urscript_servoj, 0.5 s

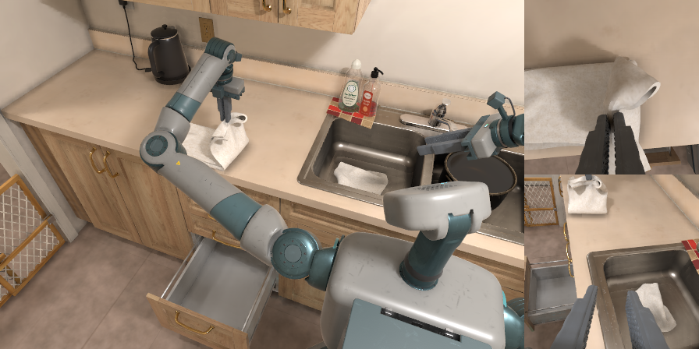R joints 132 43 -92 128 -67 44 22, 445 16 1207, 26 72 -64, 94 -34 0, 36. L joints 127 76 -102 86 91 -109 9, 521 644 1080, 11 9 -99, 1 -100 -9, 7. Torso joints 604. Camera -374 130 1834, 65 28 -71, 38 -93 -2
servoj([2.2997, 0.7427, -1.6122, 2.2360, -1.1700, 0.7601, 0.3898]) # right
rq_move(184) # right
servoj([2.2103, 1.3233, -1.7758, 1.5034, 1.5872, -1.8973, 0.1511]) # left
rq_move(240) # left
set_torso([0.604])

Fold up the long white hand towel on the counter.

servoj([2.2992, 0.7432, -1.6123, 2.2359, -1.1695, 0.7603, 0.3888]) # right
servoj([2.1315, 1.3764, -1.7606, 1.2574, 1.4206, -1.7343, -0.1608]) # left
rq_move(242) # left
